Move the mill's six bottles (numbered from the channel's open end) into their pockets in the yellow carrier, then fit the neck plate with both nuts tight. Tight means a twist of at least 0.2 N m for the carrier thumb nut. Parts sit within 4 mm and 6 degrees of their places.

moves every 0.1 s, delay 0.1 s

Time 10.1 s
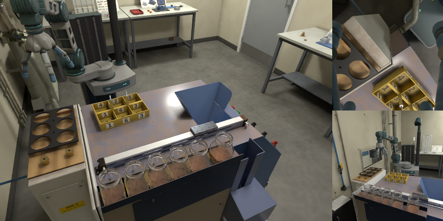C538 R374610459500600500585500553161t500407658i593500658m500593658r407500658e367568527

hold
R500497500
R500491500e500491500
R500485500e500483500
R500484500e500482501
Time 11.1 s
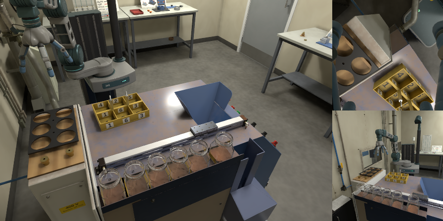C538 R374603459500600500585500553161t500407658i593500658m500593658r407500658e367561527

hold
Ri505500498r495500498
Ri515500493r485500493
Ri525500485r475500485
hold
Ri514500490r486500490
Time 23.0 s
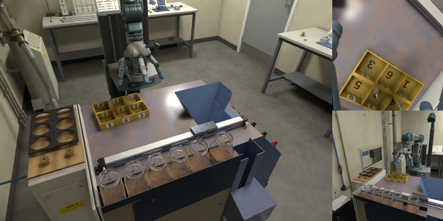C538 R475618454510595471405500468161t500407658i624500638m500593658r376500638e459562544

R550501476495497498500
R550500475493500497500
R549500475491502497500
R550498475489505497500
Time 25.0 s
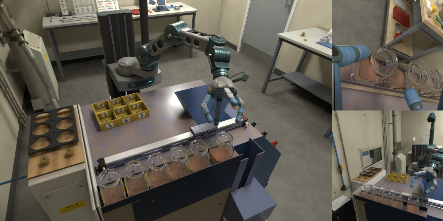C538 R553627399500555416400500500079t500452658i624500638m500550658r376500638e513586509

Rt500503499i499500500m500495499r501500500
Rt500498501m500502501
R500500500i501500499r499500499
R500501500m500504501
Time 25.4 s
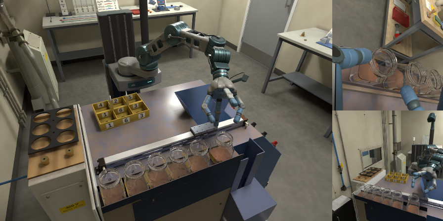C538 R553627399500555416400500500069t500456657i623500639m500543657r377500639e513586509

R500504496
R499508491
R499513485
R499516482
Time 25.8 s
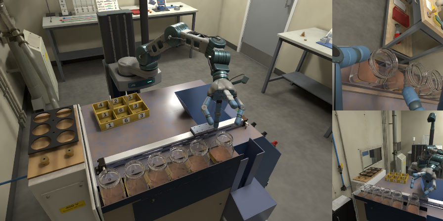C538 R553629397500555416400500500075t500453658i624500638m500547658r376500638e513589506

R498518480
R498518481
R499515484
R500511489t500505500m500495500
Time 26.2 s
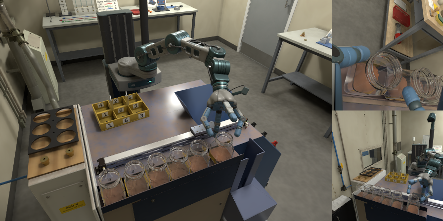C538 R552637389499555416400499500075t500453658i624500638m500547658r376500638e514597499

R500505494
R500501497t500505500m500495500
Rt500505500m500495500
R500500499t500505500m500495500
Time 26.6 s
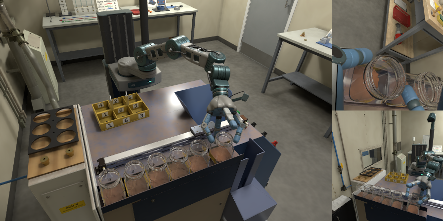C538 R552639386500555416400500500066t500458658i624500638m500542658r376500638e514599498

Rt500505500m500495500
Rt500501500m500495500
Rt500503499m500496499
Rt500506498i498500502m500491497r502500502
Rt500510497i494500505m500486495r506500505
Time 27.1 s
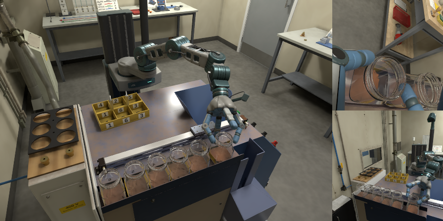C538 R553639386500555416400500500057t500462658i624500638m500538658r376500638e514599498

Rt500510497i493500506m500485495r507500506
Rt500510497i493500506r507500506
Ri493500505r507500505
Ri493500505r507500505
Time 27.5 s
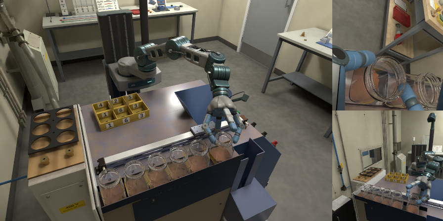C538 R553639386500555416400500500056t500463657i615500646m500537657r385500646e514599498

R500496501i493500505r507500505
R500490502t500509498i493500505m500487496r507500505
R501480503i493500505r507500505
R501470505i496500502m500488496r504500502
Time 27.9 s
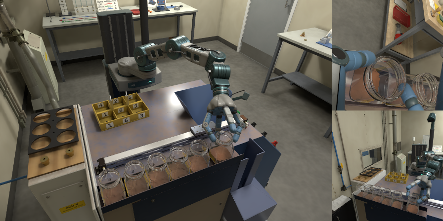C538 R553637387500555416400499500056t500463657i608500651m500537657r392500651e514599498

R497468515t500508497i500500499r500500499
R490472530502500499500i504500498r497500498e490458530
R481476542504500500500r498500499e483449539
R475480546506500500500r503500502e478453540
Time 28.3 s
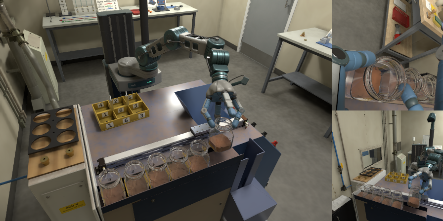C538 R550625395500556417400500500056t500463657i608500651m500538657r393500651e512590504

R467483540508501500500t500507498r502500501
R459486533511501500500r499500500
R453487526513501501500r500500499
R449489520515501501500
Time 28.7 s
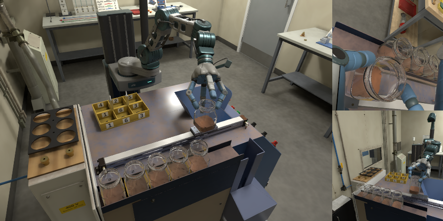C538 R536618412500566424400500500056t500463657i609500650m500538657r393500652e501572519

R447491516516501501500
R446491514516502500500r506500503
R447490514515501500500r508500504
R447490515515501500500
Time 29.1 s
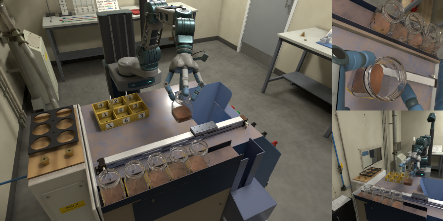C538 R511614420499581442400499501056t500463657i609500650m500538657r399500654e485565523

R446491515515501500500
R445492514515501500500
R445493513514500500500
R445494512514499500500
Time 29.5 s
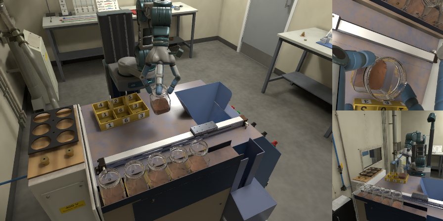C538 R491612426498590457400499502056t500463657i609500650m500538657r402500656e478563523

R445496512513499500500
R445497512513499500500
R445498512512498500500
R444498511511498500500
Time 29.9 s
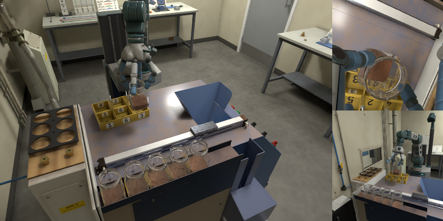C538 R469611432499597474400499499056t500463657i609500650m500538657r403500656e468563520

R444499511511498500500e466500486
R445498511512498500500e455499485
R447499511511498500500e455500486
R450498511510498500500e464501487
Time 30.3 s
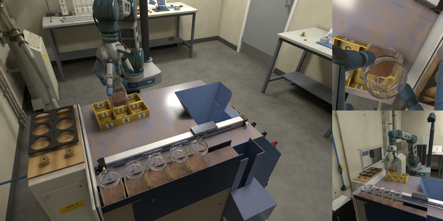C538 R443610438499600491400499495056t500463657i609500650m500538657r403500656e449562514

R462499509508498499500
R476499505506499499500
R487499502
R494499501
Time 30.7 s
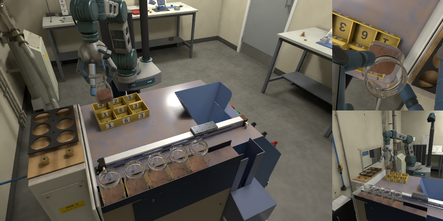C538 R432610440500600499400500493056t500463657i609500650m500538657r403500656e442563510

hold
hold
hold
hold
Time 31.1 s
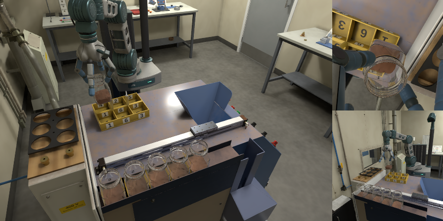C538 R431610440500600500400500493056t500463657i609500650m500538657r403500656e441563510

Rt500508498m500485495r499500500
Rt500512497m500480493
Rt500512496
Rr501500500
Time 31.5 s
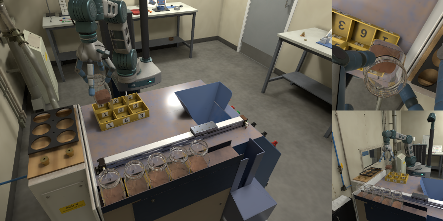C538 R431610440500600500400500493055t500463657i609500650m500537657r402500656e442563510

Rt500512496
hold
hold
hold
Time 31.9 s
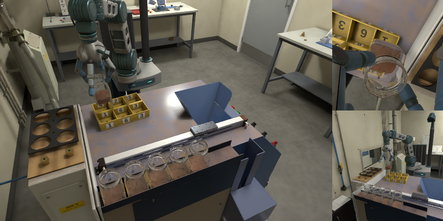C538 R431610440500600500400500493055t500463657i609500650m500537657r403500656e442563510

hold
hold
hold
R500507501501501500500
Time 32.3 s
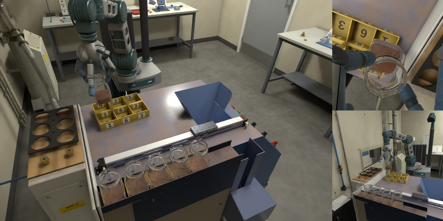C538 R431610440500600500400500493055t500463657i609500650m500537657r403500656e442563510

R500516501
R500528500500502500500
R500538501
R500542501
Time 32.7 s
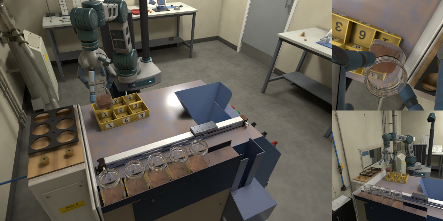C538 R431620441500600500400500496055t500463657i609500650m500537657r403500656e442562511

R500540501
R500530500
R500519500
R500511500
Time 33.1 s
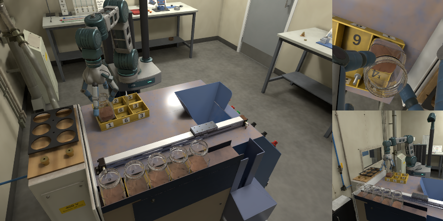C538 R431635441500600500400500496055t500463657i609500650m500537657r403500656e443562511

R500508501
R500505501
hold
hold
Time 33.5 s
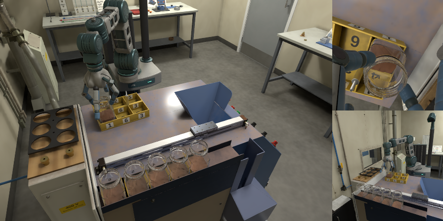C538 R431639441500600500400500496055t500463657i609500650m500537657r403500656e443562511

hold
hold
hold
hold
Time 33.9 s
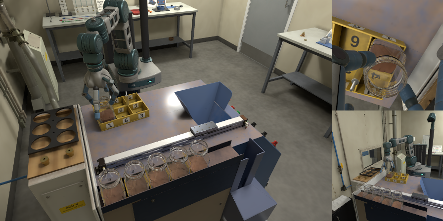C538 R431638441500600500400500496055t500463657i609500650m500537657r403500656e443562511

R500503501
R500507503
R500511505
R500512506
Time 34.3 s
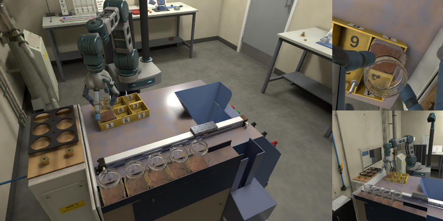C538 R431641442500600500400500496055t500463657i609500650m500537657r403500656e443562511

R500511505
R500509504t500509498m500484495
R500505503t500503499m500495498
Rt500499500m500501500
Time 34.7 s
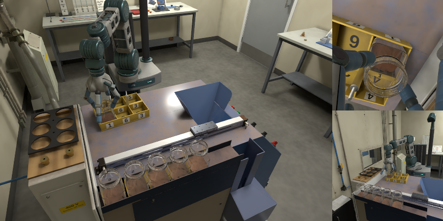C538 R431645444500600500400500496055t500463657i609500650m500537657r403500656e443562512

R499502499t500497500m500503500
Rt500495500m500505500
Rt500494500i507500495m500506500r488500493
Rt500496500i511500492m500504500r485500492
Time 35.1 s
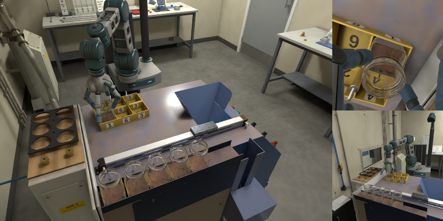C538 R431646443500600500400500496064t500458657i609500650m500541657r402500655e443562512

Rr481500488
Ri509500493r485500490
Rr489500492
Ri504500496r493500494
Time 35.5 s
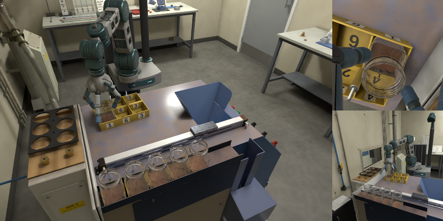C538 R431646444500600500400500496070t500456657i621500641m500544657r381500643e443562512

hold
Rr498500498
Ri501500499
R500497500r499500499
R500491500499500500500
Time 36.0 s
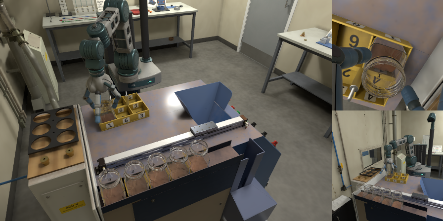C538 R431645444500600500400500496070t500456657i624500638m500544657r377500639e443562512

R501480501497501500500
R501468501495501500500
R507462496493502500500
R519463487491506500500
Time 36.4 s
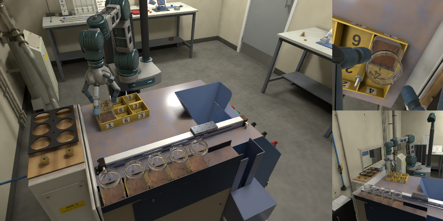C538 R431635443500600494400500497070t500456657i624500638m500544657r376500638e444561516

R531471477490511500500
R540481471490513500500
R544487469490514501500
R545489469490514502500
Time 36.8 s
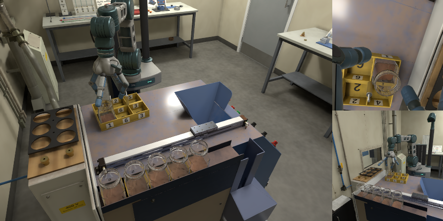C538 R445624433498598481401500513070t500456657i624500638m500544657r376500638e449561518

R547490471490512503500
R548492473489509503500
R550493476489506504500
R552494479488504504500
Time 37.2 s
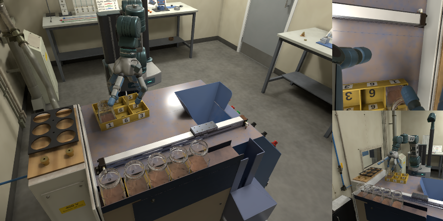C538 R464620421490594468404500530070t500456657i624500638m500544657r376500638e461563513

R554495482488501504500t500498500m500503500
R554496485488498504500
R553497486488497505500t500498500
R554498487488496505500
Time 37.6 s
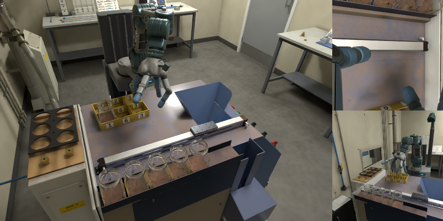C538 R487618413486587452405501530074t500454657i624500638m500546657r376500638e475566510

R554498487488496504500
R554497487488496503500
R554498487488496503500
R554498486487496503500
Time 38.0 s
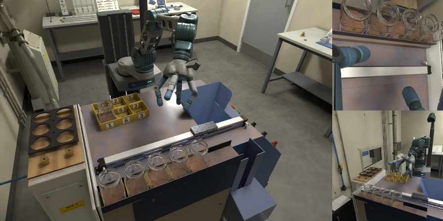C538 R510616407484577438403500525075t500453657i624500638m500547657r376500638e489571508

R551502482487496503500
R544509475486496503500
R531517468487497503500
R513523465489498502500
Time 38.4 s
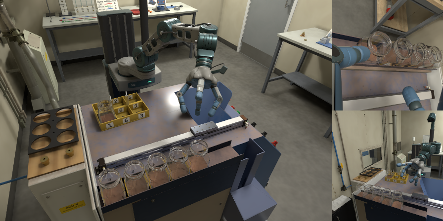C538 R530619398485563424402500520075t500453657i624500638m500547657r376500638e504581505

R501523469492499502500
R496516478495499501500
R498509487497500500500
hold
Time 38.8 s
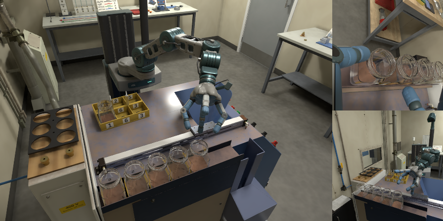C538 R531627387484555418402500519075t500453657i624500638m500547657r376500638e508590498

hold
hold
R499500500
hold
R499502498
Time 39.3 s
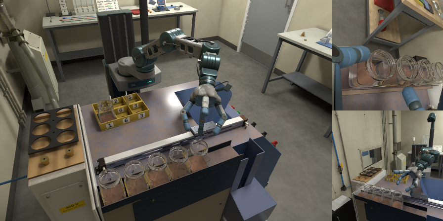C538 R531627386484555418402500519075t500453657i624500638m500547657r376500638e507591498

R499505495
R498511490
R497516486
R496518484
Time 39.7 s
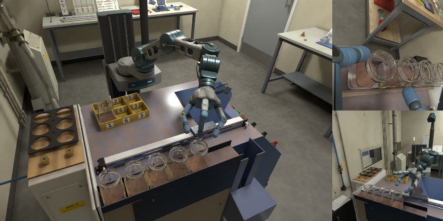C538 R531629384484555418402500519075t500453657i624500638m500547657r376500638e507593496

R496518484
R497516485
R499512488
R499508493t500505500m500495500
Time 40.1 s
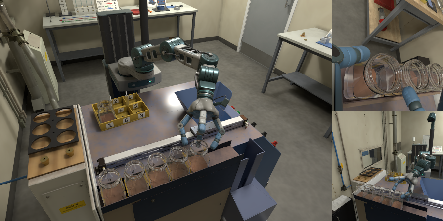C538 R529637378484555418402500519075t500453657i624500638m500547657r376500638e507600490

R499503496
Rt500505500m500495500
Rt500505500m500495500
Rt500505500m500495500
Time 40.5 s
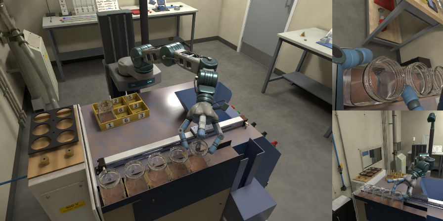C538 R529639375484555418402500519065t500458657i624500638m500542657r376500638e508604489

Rt500505500m500495500
Rt500499500m500495500
Rt500502499m500497499
Rt500506498i498500502m500492497r502500502
Rt500511497i494500505m500487496r506500505
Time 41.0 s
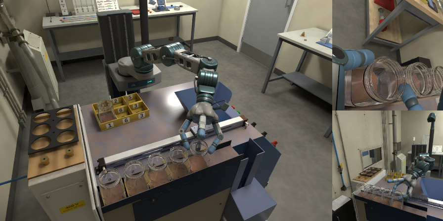C538 R529639375484555418402500519058t500461657i624500638m500538658r376500638e508604489

Ri493500506m500487496r507500506
R500500500i493500506m500486496r507500506
Ri493500505r507500505
Ri493500505m500487496r507500505
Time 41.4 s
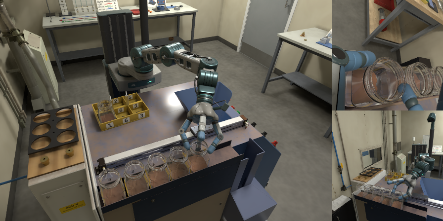C538 R529639375484555418402500519055t500463657i616500645m500537657r384500645e508604489

Ri493500505r507500505e502500503
Rt500508498i493500505m500488497r507500505e505504505
Ri493500505r507500505e506509504
Rt500507498i496500502r505500503e506514504
